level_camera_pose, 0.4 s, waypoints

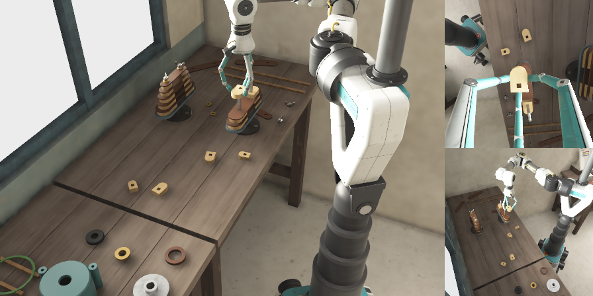R 38 841 1343, -1 100 -1, -46 1 89, 38, tips 0 -28 199, 23 13 199, -19 11 198. Base. Camera 1051, -2 63 78, 100 3 0
R509710586499600499454501589038t500500500i500500500m500500500 B500500500

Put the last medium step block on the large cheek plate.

R511710592499600499448500585023t500505499i496494499m502499500
